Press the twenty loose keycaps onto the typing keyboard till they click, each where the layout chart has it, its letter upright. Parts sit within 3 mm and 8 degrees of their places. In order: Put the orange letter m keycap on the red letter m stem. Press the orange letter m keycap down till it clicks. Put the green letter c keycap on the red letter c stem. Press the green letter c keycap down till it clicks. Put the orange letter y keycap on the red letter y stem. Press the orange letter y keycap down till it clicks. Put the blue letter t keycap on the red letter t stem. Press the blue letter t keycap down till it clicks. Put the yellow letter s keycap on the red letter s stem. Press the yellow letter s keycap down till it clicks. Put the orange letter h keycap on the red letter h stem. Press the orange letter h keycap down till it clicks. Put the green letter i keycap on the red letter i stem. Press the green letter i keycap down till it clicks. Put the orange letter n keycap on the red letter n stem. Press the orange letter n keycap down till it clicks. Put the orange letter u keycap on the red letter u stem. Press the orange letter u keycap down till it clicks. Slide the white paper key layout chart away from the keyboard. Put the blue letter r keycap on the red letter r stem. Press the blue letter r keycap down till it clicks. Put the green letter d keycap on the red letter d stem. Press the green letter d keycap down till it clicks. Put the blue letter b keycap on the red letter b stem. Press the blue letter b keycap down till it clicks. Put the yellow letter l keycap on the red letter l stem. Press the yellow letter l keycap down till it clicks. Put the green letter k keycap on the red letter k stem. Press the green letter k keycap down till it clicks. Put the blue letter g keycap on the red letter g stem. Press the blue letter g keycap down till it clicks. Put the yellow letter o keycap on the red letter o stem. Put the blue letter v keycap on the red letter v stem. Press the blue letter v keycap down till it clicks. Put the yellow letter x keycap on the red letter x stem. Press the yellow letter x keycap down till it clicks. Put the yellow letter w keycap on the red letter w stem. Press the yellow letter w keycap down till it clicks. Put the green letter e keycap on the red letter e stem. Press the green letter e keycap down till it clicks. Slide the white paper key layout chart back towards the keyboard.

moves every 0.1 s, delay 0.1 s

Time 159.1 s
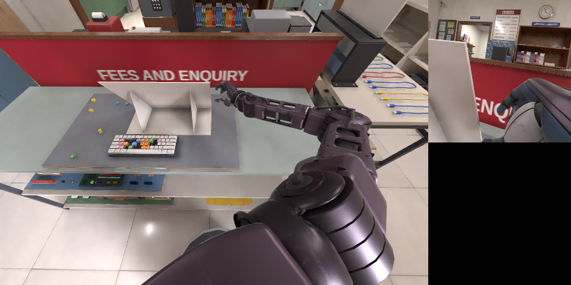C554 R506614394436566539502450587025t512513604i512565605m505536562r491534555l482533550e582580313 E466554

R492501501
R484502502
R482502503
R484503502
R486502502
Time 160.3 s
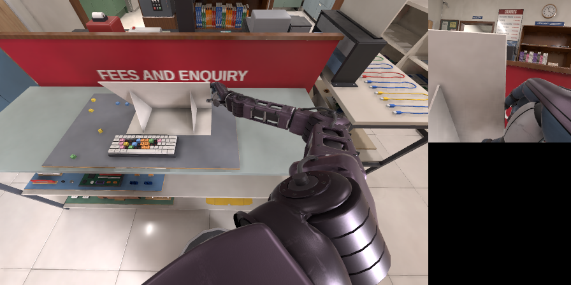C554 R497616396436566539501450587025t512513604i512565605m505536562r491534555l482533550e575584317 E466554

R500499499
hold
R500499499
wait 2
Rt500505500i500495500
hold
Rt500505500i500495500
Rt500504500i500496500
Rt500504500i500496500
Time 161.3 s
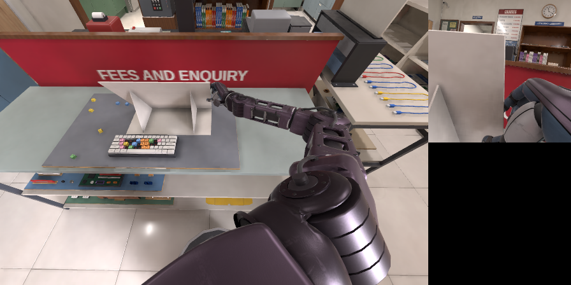C554 R497616396436566539501450587017t512518605i512561605m505536562r491534555l482533550e575584317 E466554

Rt500504500i500496500
Rt500504500i500496500
Rt500505500i500496500
Ri500495500
Rt500505500i500495500
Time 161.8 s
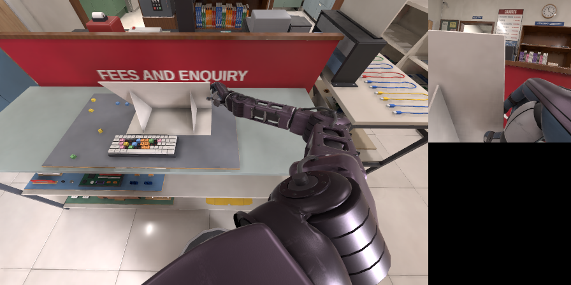C554 R497616396436566539501450587008t513525605i513555605m505536562r491534555l482533550e575584317 E466554

Rt500505500i500495500
Rt500505500i501495500
Rt500505500i501495500
Rt500505500i501495500
Rt500505500i500495500
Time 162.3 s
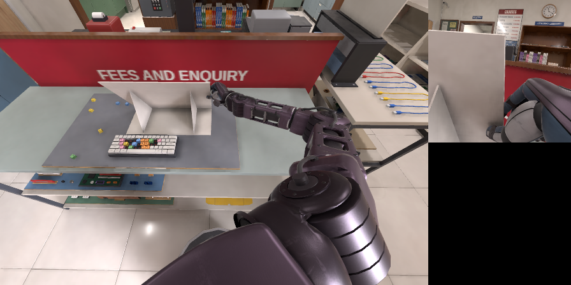C554 R497616396436566539501450587000t513531605i514547606m505536562r491534555l482533550e575584317 E466554

Rt500502500
Rt501508497i501493497m500500499r500500499l500500499
Rt502514494i503487494m500500497r500500497l501500498
Rt502518491i503484491
R502499499i502484492m500500497l501500498
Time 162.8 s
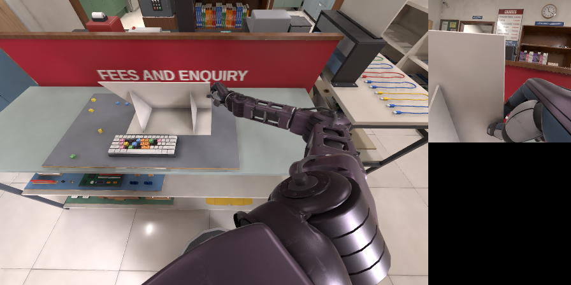C554 R497616396436566539501450587000t513534604i516544605m505536560r491534554l482533549e575584317 E466554

R505499499t501518492i501483492m500500497r500500498l501500498
R511498499t501518493r500500498
R516499498m500500497r500500498l500500498
R521498498
R525499498m500500498r500500498l500500498
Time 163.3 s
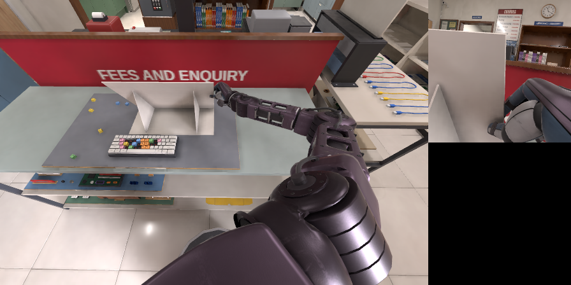C554 R503616396436566539501450587000t513534604i515544605m505536556r492534551l482533546e579582314 E466554

R531499499
R534499499m500501498r500501498l500501498
R537498499e518491487
R538498498
R539499498
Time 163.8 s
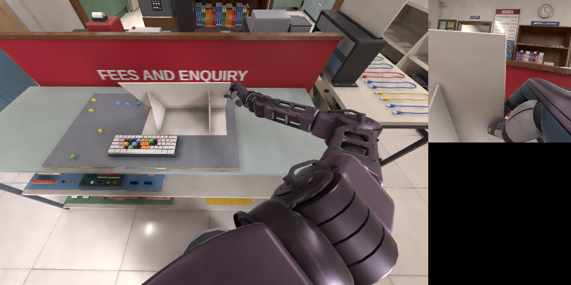C554 R521615396436566539501450587000t513534604i515544605m505537553r492535548l482534543e589578307 E466554

R540500499t503518492r500501499l500501500
R541499499
R540498499
R538498499
R535498499
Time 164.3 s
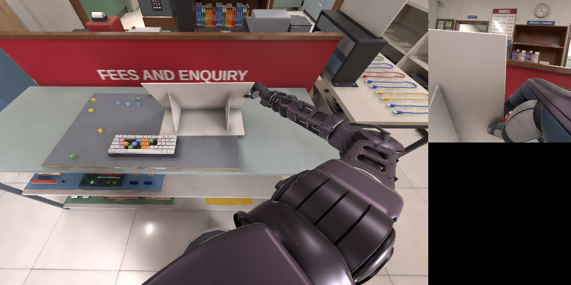C554 R542615395436567539501451587000t513534604i515544605m505537553r492535548l482535543e594585297 E466554

R531499499
R527499500
R522498500
R517498499
R511499499
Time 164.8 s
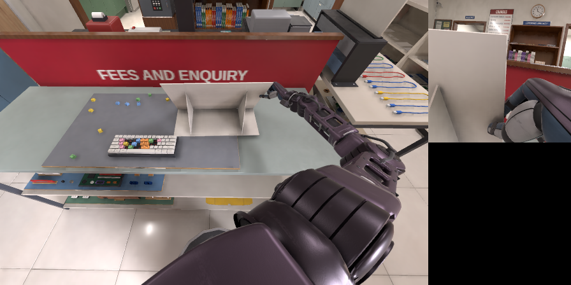C554 R558615395436566539501450587000t513534604i515544605m505537553r492535548l482535543e594588293 E466554

R507499499
hold
hold
hold
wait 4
R498499500t501509497i501491497
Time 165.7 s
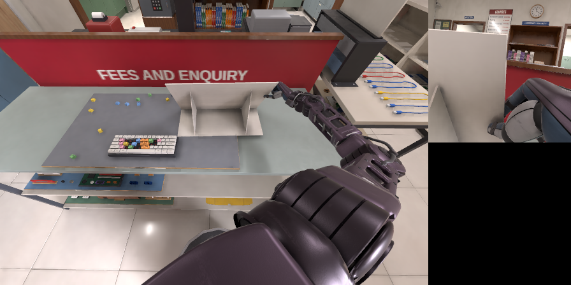C554 R560615395436566539501450587000t513534604i515544605m505537553r492535548l482535543e594588293 E466554

Rt501500500i500499500
R499499499t500498500i500502500
Rt500496500i500504500
Rt500490499i499511499m500500502r500500501l500500501
Rt500480499i499520499m500499504r500499504l500499503
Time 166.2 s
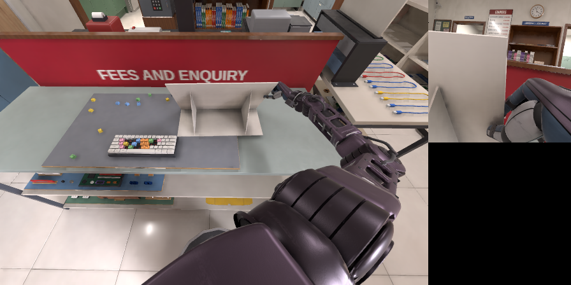C554 R560615395436566539501450587002t513529604i514549605m505537554r492535548l482535543e594588293 E466554

Rt500484500i499516500r500499503
Rm500499506r500497503l501498503
Rm500500505r500498503l501499503
Rm500500504l501499502
hold
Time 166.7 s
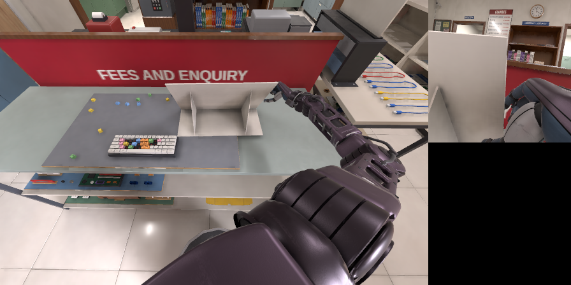C554 R560615395436566539501450587025t512513604i513565605m505536561r492533553l482533548e594588293 E466554

Ri499500500r500501501l500500502
R505498498
R515495497501501500500r500501501
R521494496r500500501
R520495496r500500501
R514496497
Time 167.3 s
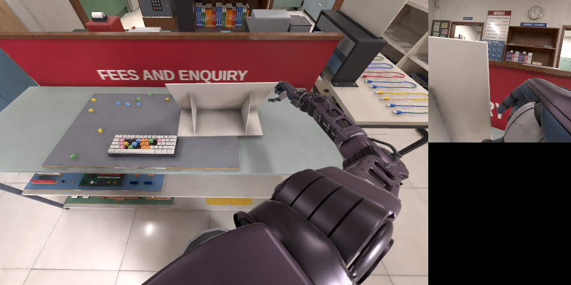C554 R567613394436566540502449586025t512513604i512565605m505536562r492533555l482533550e595588291 E466554

R506497499
hold
hold
hold
R499493500500501499500t500505500i500495500
